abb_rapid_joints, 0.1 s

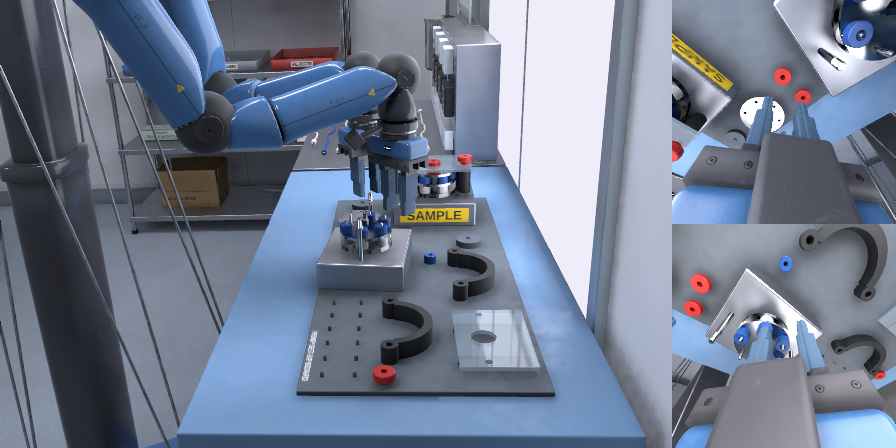R joints -21 20 84 0 -104 -23, 524 -48 135, -1 -1 -100, 70 -72 0, 32. L joints -17 8 98 0 -106 -39, 465 96 119, 0 0 -100, -83 -56 0, 28. Torso joints 831. Base. Camera 509 -1213 560, -8 93 -37, 100 6 -5
T_ROB_R: MoveAbsJ [-20.8,20.0,84.1,-0.2,-104.5,-23.3], vmax, fine, tool0;
T_ROB_R: g_MoveTo 31.5;
T_ROB_L: MoveAbsJ [-17.3,7.9,98.1,0.0,-105.9,-38.5], vmax, fine, tool0;
T_ROB_L: g_MoveTo 27.7;
Set_torso [831.1];
Set_base [0.0,0.0,0.0];

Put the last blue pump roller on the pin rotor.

T_ROB_R: MoveAbsJ [-21.5,26.5,71.2,0.0,-97.6,-3.1], vmax, fine, tool0;
Set_base [0.0,0.1,0.0];
